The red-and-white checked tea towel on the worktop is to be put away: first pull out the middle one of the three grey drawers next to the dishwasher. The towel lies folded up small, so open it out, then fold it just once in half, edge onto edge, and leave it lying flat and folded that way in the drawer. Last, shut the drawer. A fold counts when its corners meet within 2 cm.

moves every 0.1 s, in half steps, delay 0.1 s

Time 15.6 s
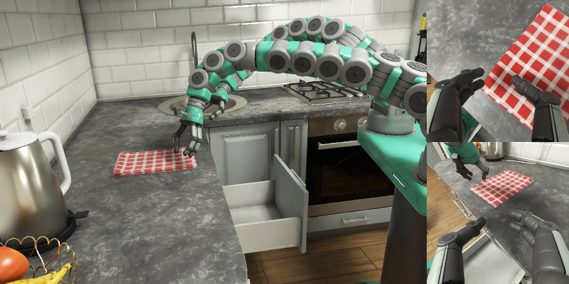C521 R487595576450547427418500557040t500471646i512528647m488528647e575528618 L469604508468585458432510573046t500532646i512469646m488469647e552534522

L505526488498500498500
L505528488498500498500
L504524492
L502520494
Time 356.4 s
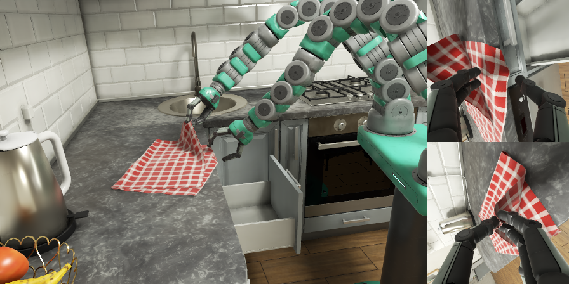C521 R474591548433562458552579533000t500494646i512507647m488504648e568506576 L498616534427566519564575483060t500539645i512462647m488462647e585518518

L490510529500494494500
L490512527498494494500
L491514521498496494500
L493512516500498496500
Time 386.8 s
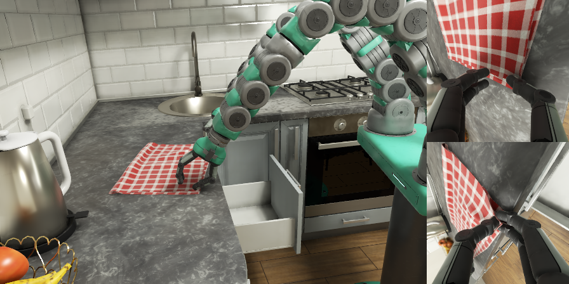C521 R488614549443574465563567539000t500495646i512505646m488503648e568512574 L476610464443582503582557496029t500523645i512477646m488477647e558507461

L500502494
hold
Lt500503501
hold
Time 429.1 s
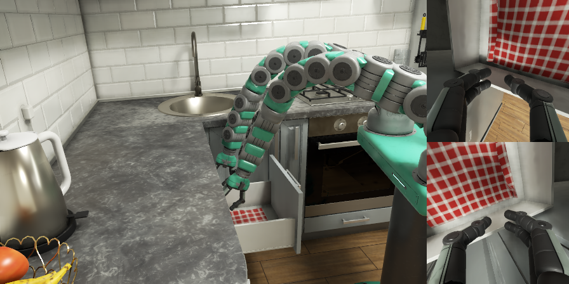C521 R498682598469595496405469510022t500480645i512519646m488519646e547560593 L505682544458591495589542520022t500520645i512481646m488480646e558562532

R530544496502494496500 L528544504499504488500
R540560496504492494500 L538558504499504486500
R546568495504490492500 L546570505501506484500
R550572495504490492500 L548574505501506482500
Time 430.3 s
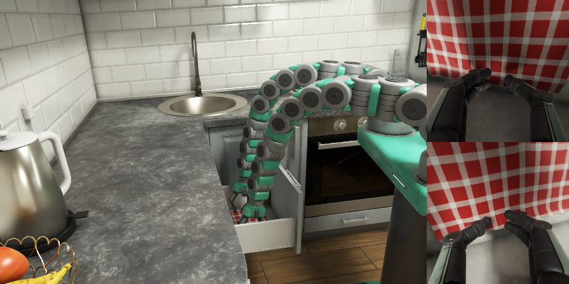C521 R520721597480598496402480496022t500480645i512519646m488519646e550592594 L527721547480598497597520513022t500520645i512481646m488480646e559593537

R504518500 L502518502
R502510502 L502512500
R502504500 L504508500
R506504500 L508504500
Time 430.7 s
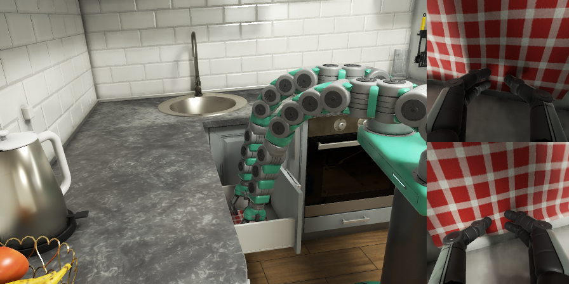C521 R521724597480598497402480496021t500481645i512519646m488519646e550595593 L527724547480598498597521513022t500519645i512481646m488480646e559596537

R512502501t500498501 L514504501
R516502501 L516502501t500503501
R512502499t500496502 L514502501t500504502
R508502500t500495502 L510502499
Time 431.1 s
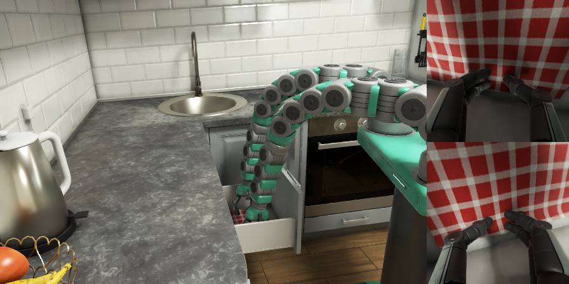C521 R524724597480598497402479496019t500483644i512519646m488519646e553595593 L530724548480598498597521513020t500518644i512481646m488480646e561596538

Lt500504502
Rt500494502 Lt500505502
Rt500493502 Lt500506502
hold
Rt500489502i500503500m500503500 Lt500509502i500498500m500498500
R500502502t500482502i500508500m500508500 L502504498t500516502i500492500m500492500
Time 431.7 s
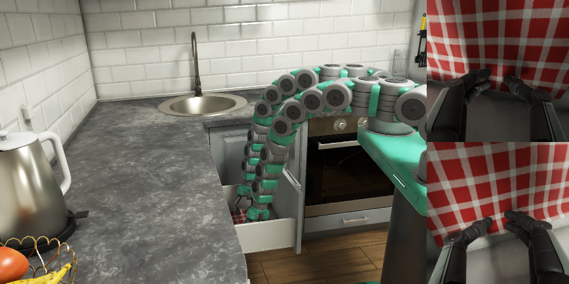C521 R524724597480598497402480496020t500482645i512519646m488519646e553595593 L530724548480598498597521513021t500518645i512481646m488480646e561595538

R502502502t500480502i500508500m500509500 L504504498t500519501i500492500m500492500
R506502502498500500500t500481501i500506500m500506500 L508504500502500500500t500518501
R508504502496500498500t500484501 L510506499t500516501
R510506501 L510506499504500500500
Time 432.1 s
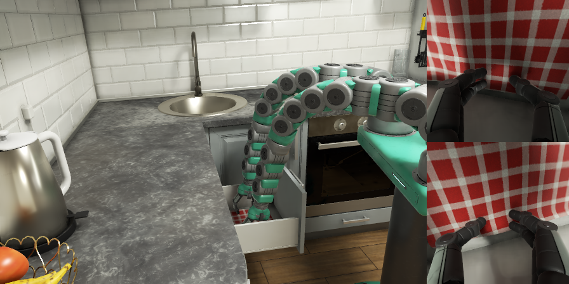C521 R525723598480598496402480496041t500469645i512527646m488527647e553594594 L531723548480598499597520513040t500530645i512473647m488473646e561595538

R510506501496500498500t500491502 L510506499504500500500
R510504501t500494502 L510506499504500500500t500507502
R508502500496500500500t500495502 L510502499504500500500t500505502
R504496498494500500500t500497502 L506496500t500504502
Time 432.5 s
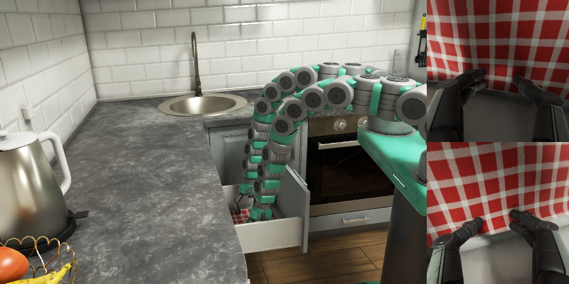C521 R527723598482598494402481497046t500465646i512528646m488528647e553593597 L533723548481598502597519513045t500535645i512472647m488472646e561594537

R498488498t500499501 L498488500502500502500t500502501
R482478495496500502500t500502500 L480478501502500504500t500499500
R463468490494500504500t500507499 L460468500504500506500t500494499
R443466485494500504500t500507499 L438464500504500506500t500493499
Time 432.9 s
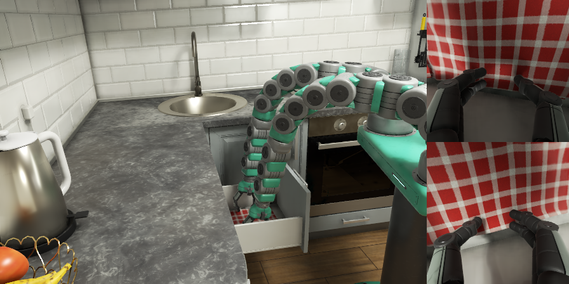C521 R524720597481598491402480497047t500464647i512528646m488528647e553591599 L531719548479598504597520514047t500536647i512472647m488472646e561591535

R427466486494502506500 L424466498502500508500t500494499
R421472485495502510500t500503499 L420474497503498510500
R419480483495502512500 L420484497503498512500
R425496482497500514500 L424498494501498514500e491520490
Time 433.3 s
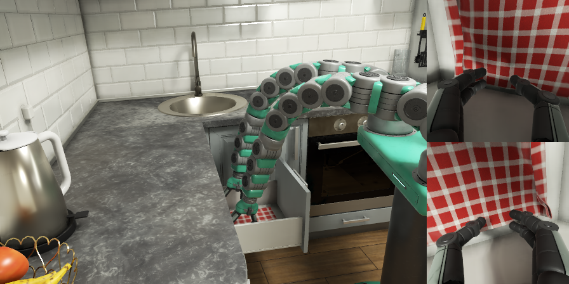C521 R509713594475596487403475499041t500470646i512528646m488528647e548587596 L515713547473596506595526515040t500530645i512472647m488472646e555587531

R427508484497502518500 L424506494499500518500
R429512486497502520500 L425510490499498520500
R437512484499502518500 L435512492499498518500
R449510491501502514500 L450510497499500514500
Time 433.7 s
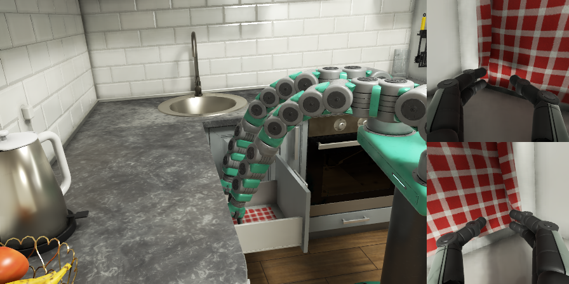C521 R494714590465592485407464501040t500471645i512528646m488528647e546593589 L499714545462592505592536516040t500529645i512472647m488472646e552593529

R468506494501500510500 L468508496499500510500
R484502497 L484504501
hold
hold
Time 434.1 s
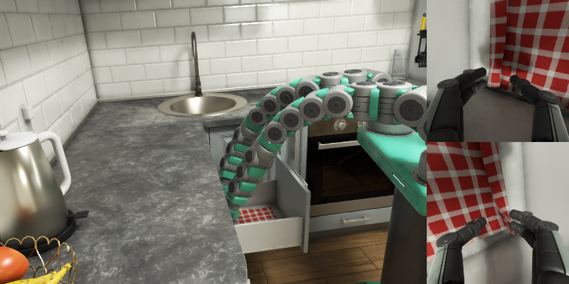C521 R488716588460590485409459501040t500471645i512528646m488528647e545598584 L493716544457590504590541516040t500529645i512472647m488472646e553598529

hold
R498506496 L496506502
R494514494 L492512502
R492522492 L488520505
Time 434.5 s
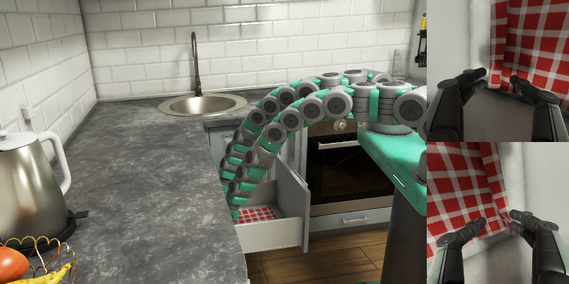C521 R487716588459590485409459501040t500471645i512528646m488528647e545599584 L493716545457590504589542516040t500529645i512472647m488472646e553599530

R491524490 L488524505
R487518489498502502500 L486520503500500502500
R481510491498502504500 L484512499500498504500
R478504495500500506500 L480504499500500506500
